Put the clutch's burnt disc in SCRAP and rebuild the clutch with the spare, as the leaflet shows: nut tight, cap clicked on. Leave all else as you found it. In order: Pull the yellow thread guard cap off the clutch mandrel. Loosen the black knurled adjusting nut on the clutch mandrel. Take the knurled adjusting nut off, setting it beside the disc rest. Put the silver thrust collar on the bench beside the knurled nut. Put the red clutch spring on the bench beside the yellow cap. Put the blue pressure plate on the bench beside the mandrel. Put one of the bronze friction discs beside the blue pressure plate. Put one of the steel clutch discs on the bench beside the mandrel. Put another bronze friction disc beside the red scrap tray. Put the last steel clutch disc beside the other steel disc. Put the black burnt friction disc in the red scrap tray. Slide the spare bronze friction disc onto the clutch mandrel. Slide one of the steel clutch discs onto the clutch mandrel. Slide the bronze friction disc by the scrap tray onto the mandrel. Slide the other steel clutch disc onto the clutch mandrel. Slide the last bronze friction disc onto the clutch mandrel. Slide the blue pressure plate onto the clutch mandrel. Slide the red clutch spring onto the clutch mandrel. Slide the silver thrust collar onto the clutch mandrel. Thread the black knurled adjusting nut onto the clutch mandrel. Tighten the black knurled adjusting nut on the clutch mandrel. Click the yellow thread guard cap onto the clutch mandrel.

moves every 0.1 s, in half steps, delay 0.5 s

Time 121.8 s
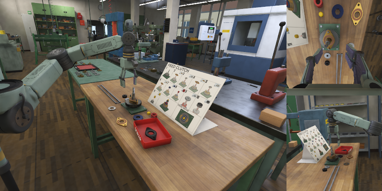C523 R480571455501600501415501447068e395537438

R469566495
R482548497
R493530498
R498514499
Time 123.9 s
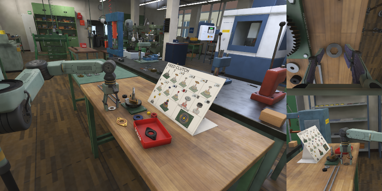C523 R456608451500600500415500447060e367552439

R500498500500500500493
R500482500
R502460501500500500504
R511430501
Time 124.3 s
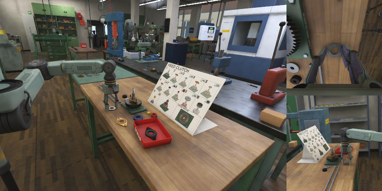C523 R456608451500600500415500447047e367552439

R522410504
R537400505
R550404508
R564412510
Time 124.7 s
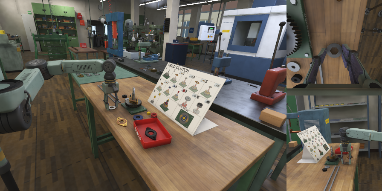C523 R456606451500600500416500447047e367551439

R575418513
R582432515
R584446514
R577468512
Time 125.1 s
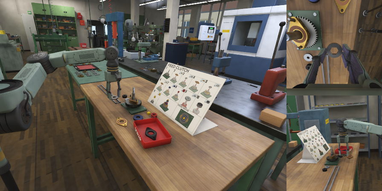C523 R462587452500600500415500447047e372543438

R564488510
R540506507
R518516505
R505514503
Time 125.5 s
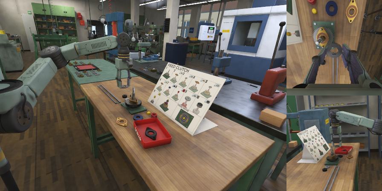C523 R478571455500600499416499447047e390535438

hold
hold
hold
R501516502
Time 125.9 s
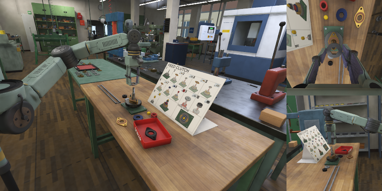C523 R489569457500600500415500447047e405533436

R501532502
R498546501
R500550500
R500552500
R500556500
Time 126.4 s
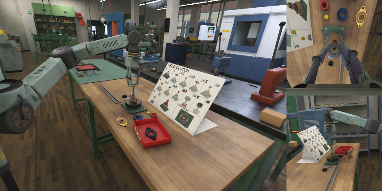C523 R490570457500600500415500447047e405534436

R500550500
R500546500
R500538500
R500526500
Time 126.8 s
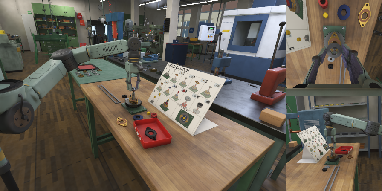C523 R489577457500600500416500447047e404538438

R500510500
R500502500
hold
hold
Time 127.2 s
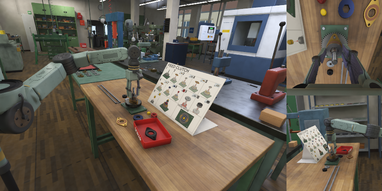C523 R490589457500600500415500447047e402543440

R500502500500500500521
hold
hold
hold
hold
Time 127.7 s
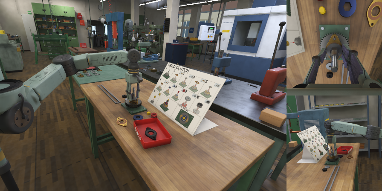C523 R490592457500600500415500447047e402545440

hold
R500488500
R500468500
R499440496
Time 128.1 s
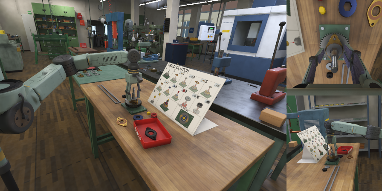C523 R490593457500600500415500447062e401545440

R497414490
R491410471
R483432445
R474470422
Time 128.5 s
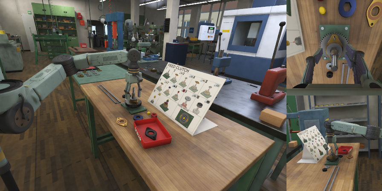C523 R489591457500600500416500446068e401544440

R469510405
R468544401
R469564405
R471574413
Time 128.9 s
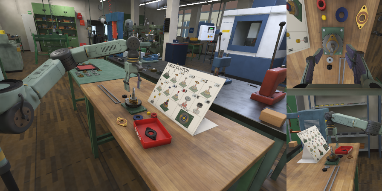C523 R488575453501600500415501447068e402537438

R473580418
R477578432
R482570449
R488558466
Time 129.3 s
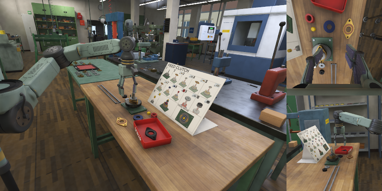C523 R482578434501600501415501447068e394535437

R495540483498500501500
R498522492
hold
R499502498
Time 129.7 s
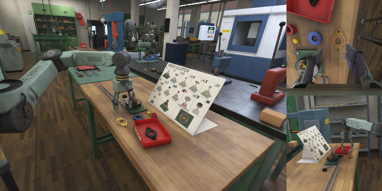C523 R478593418500600501416501447068e390539439

hold
hold
R500518500
R500534500
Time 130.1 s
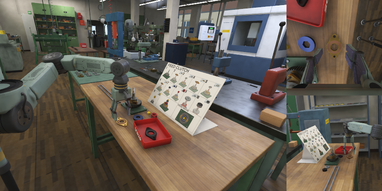C523 R476601415500600500416500447068e390543440

R500538500
R500528500
R500516500
hold
hold
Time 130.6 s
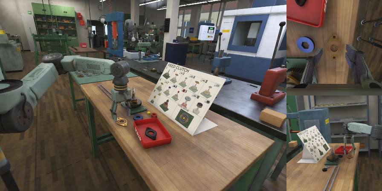C523 R476603415500600500416500447068e390543440

hold
R500500500500500500482
hold
hold
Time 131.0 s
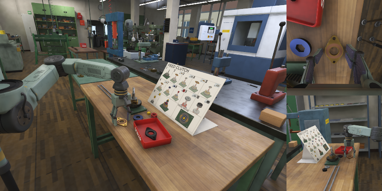C523 R476608415500600500415500447068e390546441

hold
hold
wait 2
R500500500500500500493
R500490500500500500504
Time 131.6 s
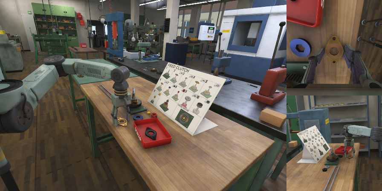C523 R476608415500600500415500447056e390546441

R500474500
R503452510
R508430525
R513416542
R519418555
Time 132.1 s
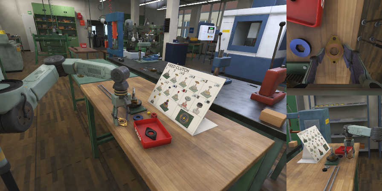C523 R476608415500600500415500447055e390546441

R522426564
R524428570
R525434576
R527436582
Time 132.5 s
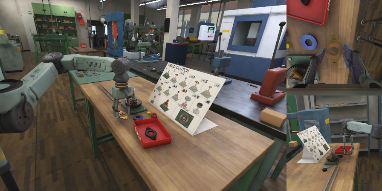C523 R477597418500600500415500447055e390542440

R527444582
R526454578
R525466574
R521482563
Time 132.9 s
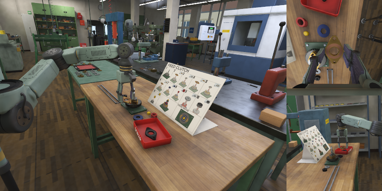C523 R482581432500600499415499447055e392537438

R516496545
R510508526
R504512511
R501508504
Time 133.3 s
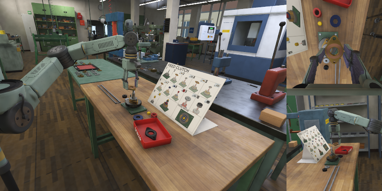C523 R487570449500600499415499447055e400534437

hold
hold
hold
R500512500
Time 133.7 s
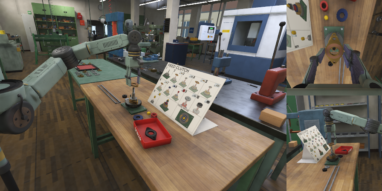C523 R490570457500600500415500447055e406534436

R500528500
R500542500
R500546500
R499550498
R499550498
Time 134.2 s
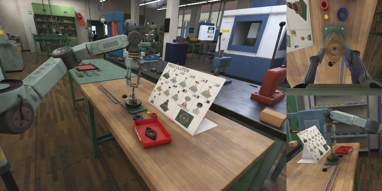C523 R490570457500600500415500447055e406535436

R500550500
R500544500
R500532500
R498520501
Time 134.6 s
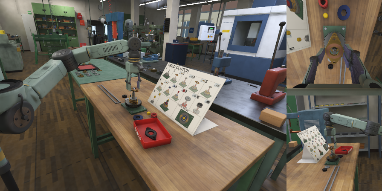C523 R490578457500600500415500447055e404538438

R500510500
hold
hold
R500500500500500500513
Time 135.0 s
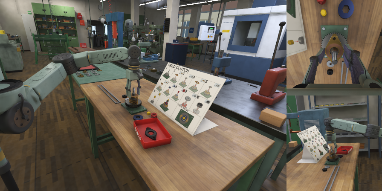C523 R490589457500600500415500447055e402543440

hold
hold
hold
hold
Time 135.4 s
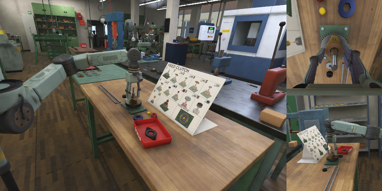C523 R490591457500600500416500447055e402544440

hold
R500490500
R502472499
R504464486
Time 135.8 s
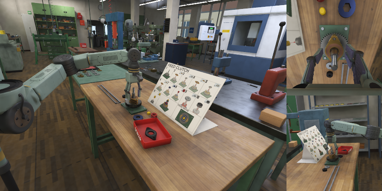C523 R490591457500600500416500446068e402544440

R509466462
R515486435
R521510412
R524534403
R524548403
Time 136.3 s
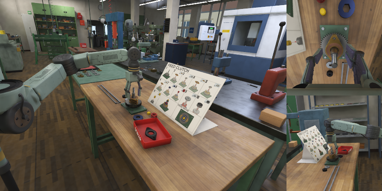C523 R490589457500600500416500447068e402543440

R520552421
R513552441
R508544464
R505532482
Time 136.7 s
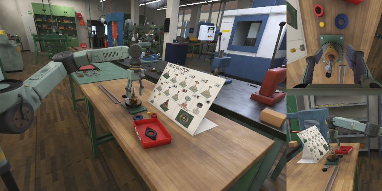C523 R493586445500600500416500446068e404541439

R502520493
hold
hold
hold
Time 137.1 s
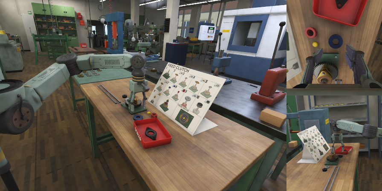C523 R497596428500600501416500447068e408544439

R500516500
R499534498
R499538498
R500526500
